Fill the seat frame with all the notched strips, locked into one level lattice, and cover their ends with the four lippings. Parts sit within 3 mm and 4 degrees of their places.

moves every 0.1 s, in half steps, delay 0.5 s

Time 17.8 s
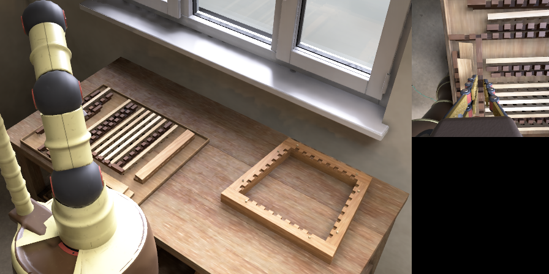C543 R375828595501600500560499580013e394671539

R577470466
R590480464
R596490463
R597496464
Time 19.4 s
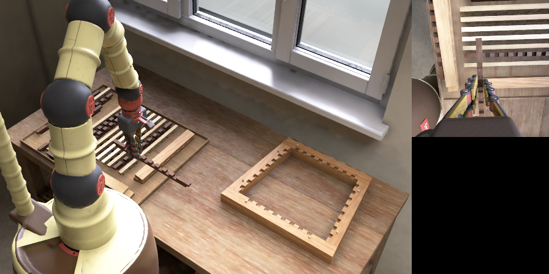C543 R436819572500600501560500580013e429657523

R597498461
R594496462
R594494462
R594496462
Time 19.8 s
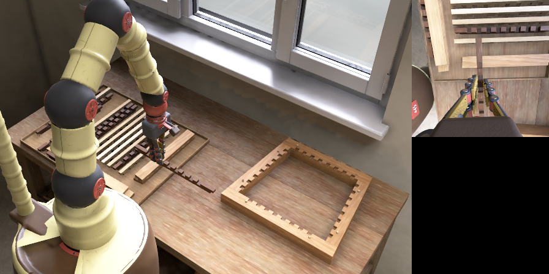C543 R456819565500600501560500580013e440657519

R597498461
R600500463
R599498460
R597496461
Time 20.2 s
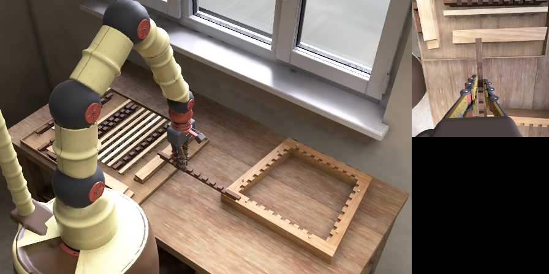C543 R477819557500600501560500580013e450658515

R593494464
R590494464499500497500
R591496467
R591498467
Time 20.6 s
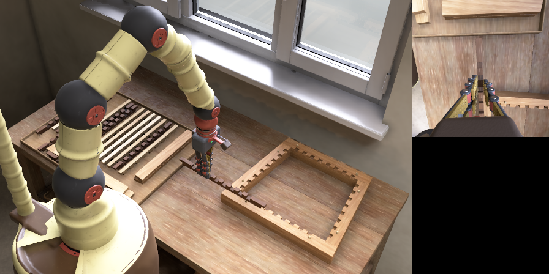C543 R497819549500600501560500580013e461660510

R589498471
R585496473
R574498476
R561500478
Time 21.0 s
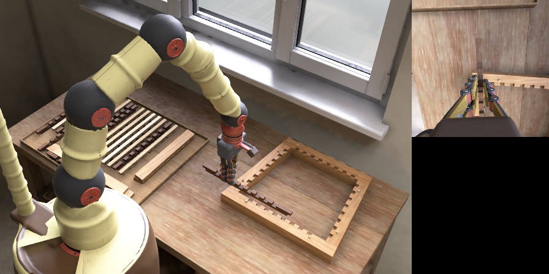C543 R517818541500600501560499580013e471662506

R542512483
R526526487
R511532493
R505528496
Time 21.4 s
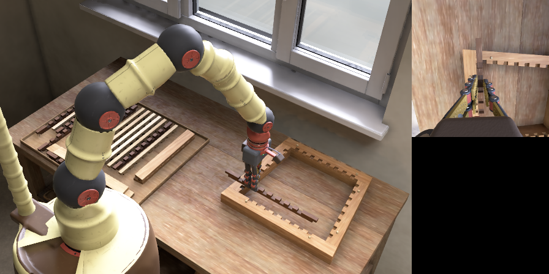C543 R536819535500600501560499580013e481667502

R499522497
R498514499
hold
hold
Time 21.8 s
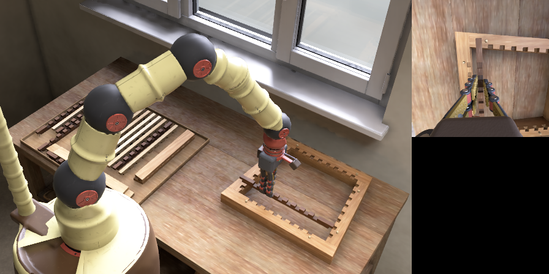C543 R546822531500600500560499580013e488672501

hold
hold
hold
hold
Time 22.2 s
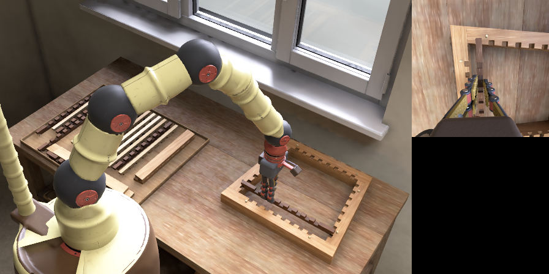C543 R547828530501600500560499580013e490676501

hold
R495496501
hold
hold
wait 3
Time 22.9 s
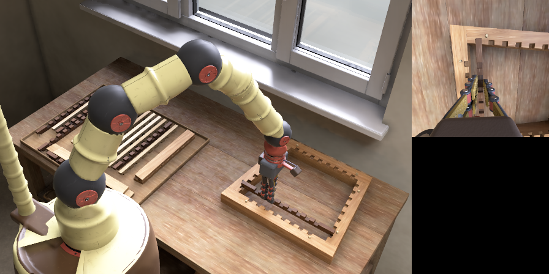C543 R547828530501600500560499580013e490676502

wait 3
R497498498
R497500498
R497504498
R497506498
R498506496500502500500
R498506496
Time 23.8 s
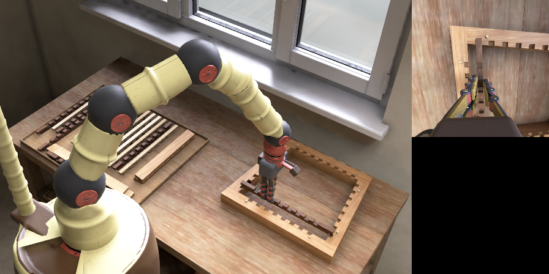C543 R547828531501600500560499580013e490676502

hold
R497498498498500499500
hold
R497496501
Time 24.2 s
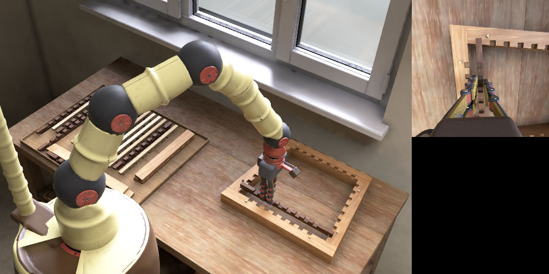C543 R546830530501600500560499580013e491677502

hold
hold
hold
hold
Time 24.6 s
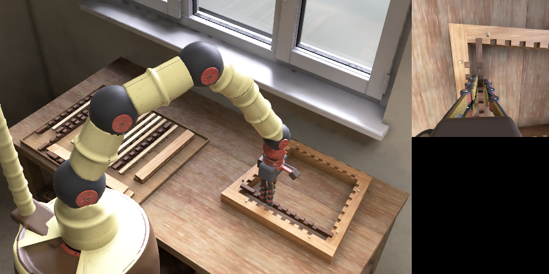C543 R546831530501600500560500580013e491677502

hold
hold
R496498500
hold
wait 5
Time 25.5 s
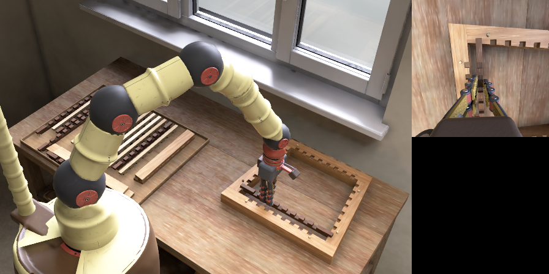C543 R546831530501600500560500580013e491677502

hold
hold
hold
R497496501
R499494502500498500500
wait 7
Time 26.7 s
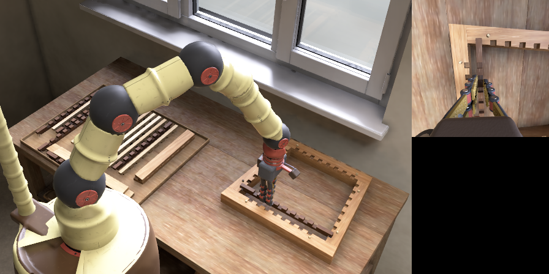C543 R546831530500600500560500580013e491678502

hold
R497498498
R497500498
R497500501
R497498501
R497498501
R497498498
R497498498502502501500
R497498498
hold
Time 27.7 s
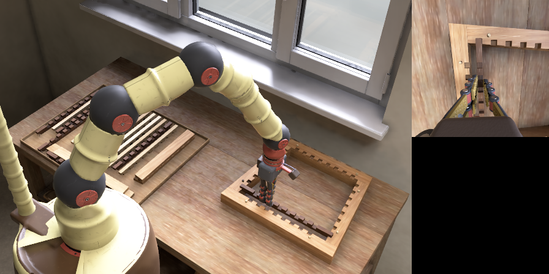C543 R546831530500600500560500580013e491678502

R498498499499500497500
hold
R497498501
hold
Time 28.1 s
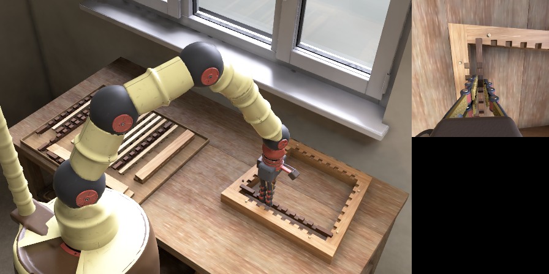C543 R546832530500600500560500580013e491678502

hold
hold
hold
hold
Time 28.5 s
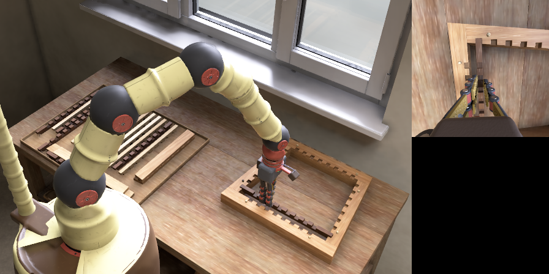C543 R546832530501600500560499580013e491678502

hold
R497498498
hold
R498500499
R498502499
R498502499
R498500499500500500500
R498500499
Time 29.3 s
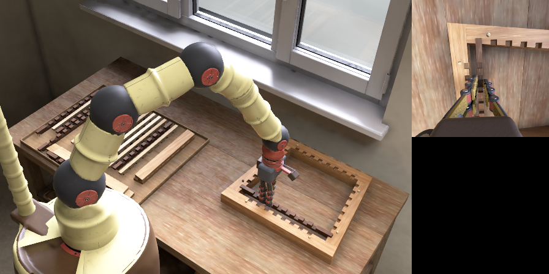C543 R546832530501600500561499580013e491678502

hold
R498498499500500500500
hold
hold
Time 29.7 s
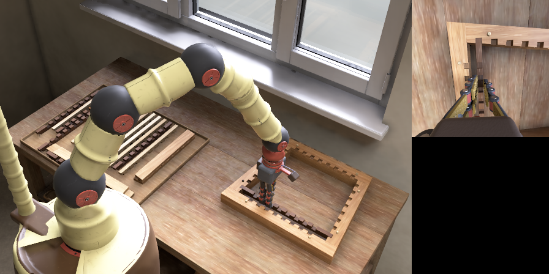C543 R546833530501600500560499580013e492679503

hold
hold
hold
hold
hold
R497498501
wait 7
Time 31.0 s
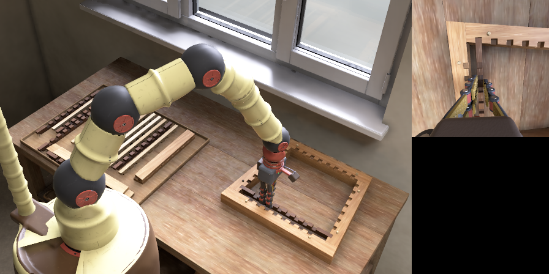C543 R546834530501600500561500580013e492679503

hold
hold
R496496500
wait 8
R498496499500500500514
R498496499500500500508
hold
hold
hold
hold
hold
hold
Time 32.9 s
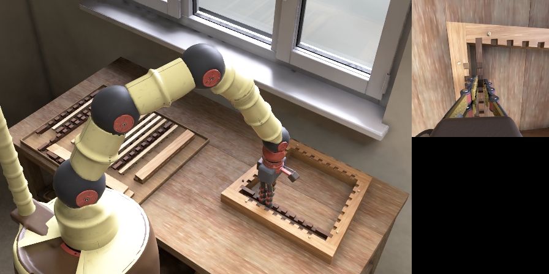C543 R546834530500600500561500580014e492679503

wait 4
R497488501
R496476500
R494458499
R489446498
R472442505
R447448511
R420468518
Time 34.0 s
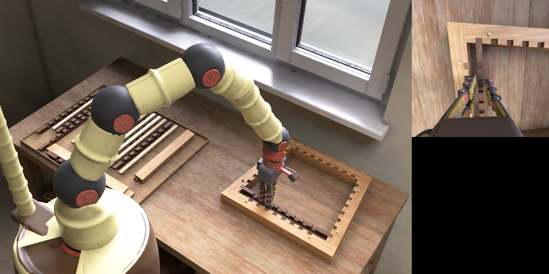C543 R546833530500600500561500580021e492679503

R404488523
R396500523
R396500523
R396498520
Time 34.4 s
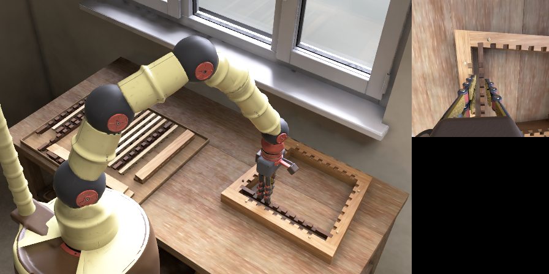C543 R544824530501600500560499580021e487672501

R396496520
R396492520
R394492519
R396490520
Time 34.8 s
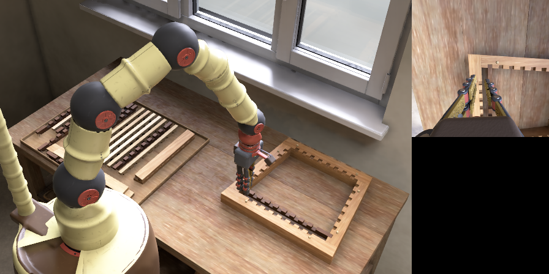C543 R525820535501600500561499580021e476665503

R397492521
R399496522
R398500520
R398500517
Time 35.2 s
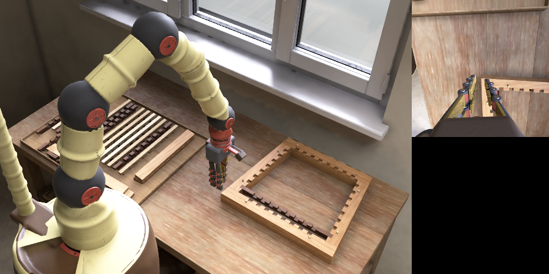C543 R503820540501600500561499580021e464660506

R395498518
R393496521
R393494526
R395492525
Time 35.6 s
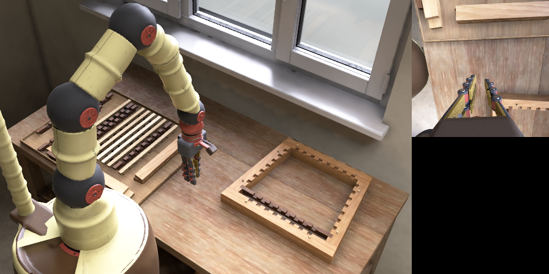C543 R481819545502600500561499580021e452656508

R398492520
R400496516
R399502515
R396504516
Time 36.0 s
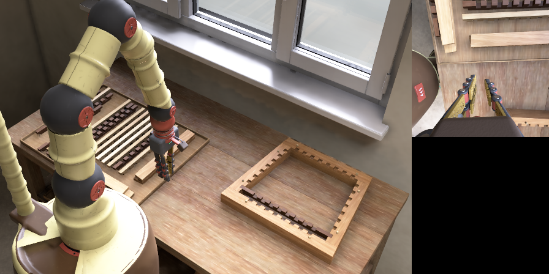C543 R459819549502600499561499580021e440654511

R393500517
R394500519
R395500522
R394500524501500503500
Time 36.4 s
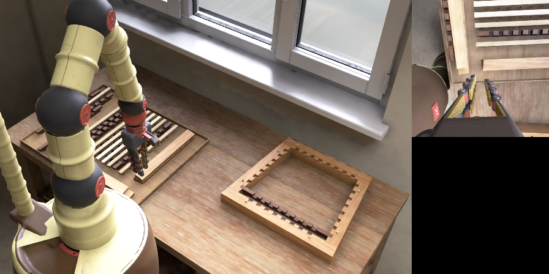C543 R437818554502600500561499580021e428653513

R392498523
R399498518
R411500513
R424510511
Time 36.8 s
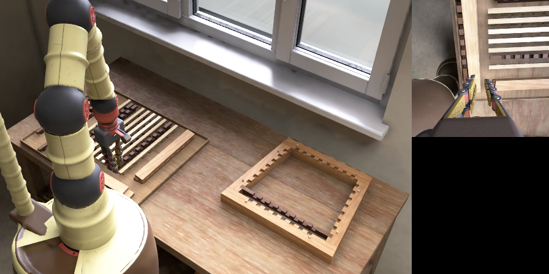C543 R415819558502600500561499580021e416654516

R436524511
R457538507
R476546502
R492544498
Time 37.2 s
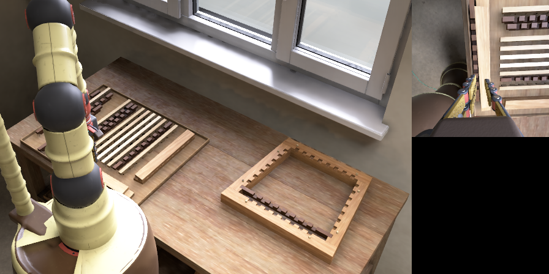C543 R393820562502600500561499580021e404656519

R500534500
R503522499
R500514500
hold
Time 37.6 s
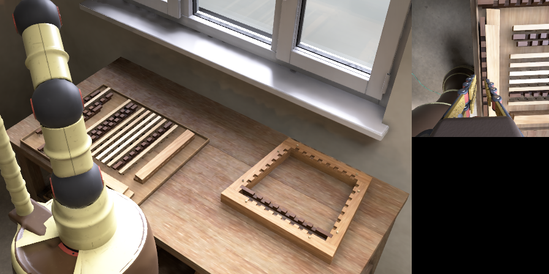C543 R379825565502600500561499580021e396660523

hold
hold
hold
hold
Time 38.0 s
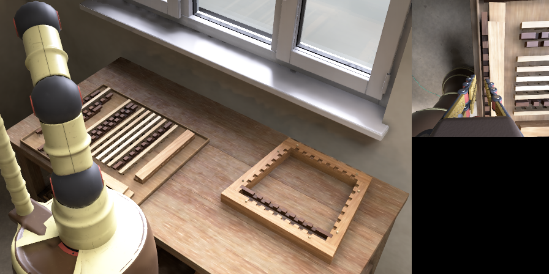C543 R378833565501600500561500579021e393666528

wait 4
R502498497
hold
hold
hold
R501498498
R503500499
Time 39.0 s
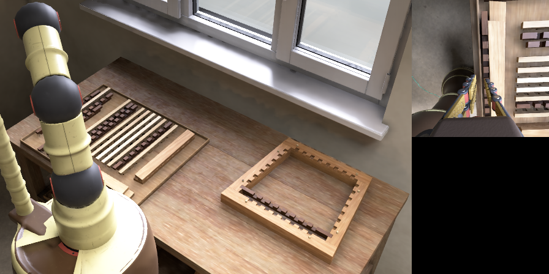C543 R378834565501600500561499580021e393667529

R503502502
R504504505
R507500508
R508498509
R510498510
R508498509
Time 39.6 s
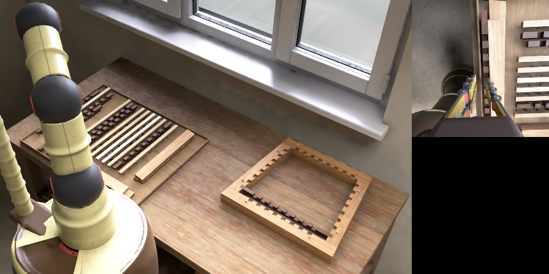C543 R378834565501600500561499580021e393667529

R506498506
R503500502
hold
hold
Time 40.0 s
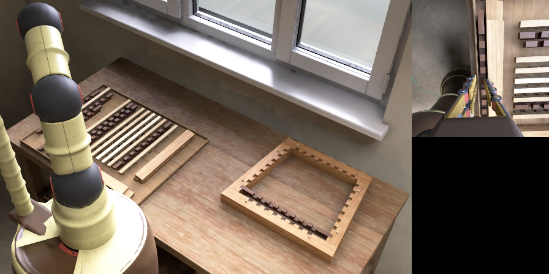C543 R380835567501600500561499580021e394668531

hold
hold
hold
hold
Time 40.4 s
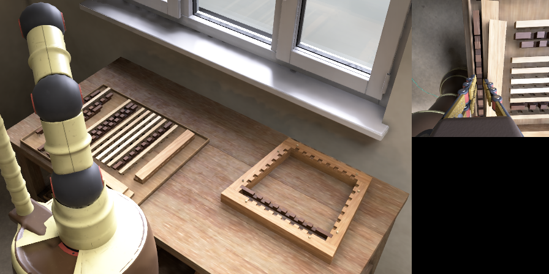C543 R381835569501600500561499580021e395669531

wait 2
R500502496
R500504496
R499508495
R499510495
R499512495
R499512495499498502500
R497514494
hold
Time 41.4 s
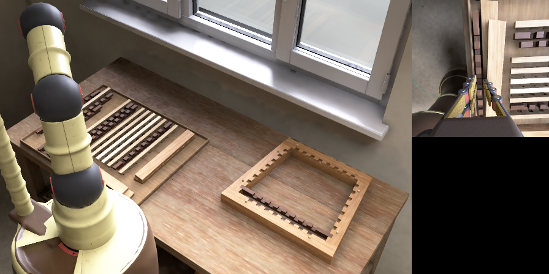C543 R381835569501600500561499579021e395669532

hold
hold
hold
hold
